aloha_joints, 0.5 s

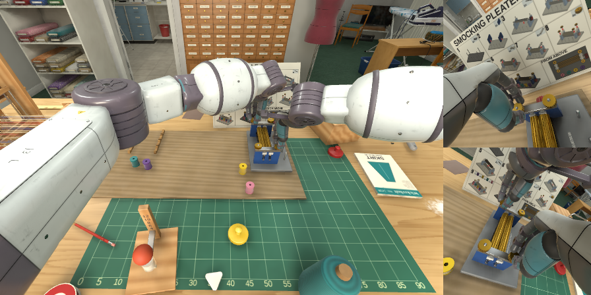R joints 121 51 -111 113 52 -67 84, 736 -207 125, 0 0 -100, 99 -17 0, 4, tips 20 49 150, 33 74 154, 9 74 153. L joints 107 4 -92 63 50 -76 79, 908 -138 117, 0 0 -100, -97 -25 -1, 10, tips 23 -42 152, 34 -75 155, 8 -71 153. Torso joints 490. Base. Head 0 41. Camera 190 0 584, 75 0 -66, 0 -100 0
[1.861, 0.072, -1.610, 1.093, 0.877, -1.332, 1.378, 0.09, 0.023, -0.042, 0.152, 0.034, -0.075, 0.155, 0.008, -0.071, 0.153, 2.110, 0.891, -1.935, 1.971, 0.904, -1.166, 1.458, 0.03, 0.020, 0.049, 0.150, 0.033, 0.074, 0.154, 0.009, 0.074, 0.153, 0.490, 0.000, 0.000, 0.000, 0.000, 0.722]

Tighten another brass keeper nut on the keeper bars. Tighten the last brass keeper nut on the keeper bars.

[1.873, 0.022, -1.621, 1.031, 0.881, -1.431, 1.522, 0.12, 0.022, -0.041, 0.151, 0.035, -0.077, 0.154, 0.008, -0.073, 0.153, 2.109, 0.923, -1.941, 1.962, 0.932, -1.033, 1.274, 0.33, 0.022, 0.025, 0.154, 0.033, 0.086, 0.155, 0.009, 0.085, 0.154, 0.490, 0.000, 0.000, 0.000, 0.000, 0.724]
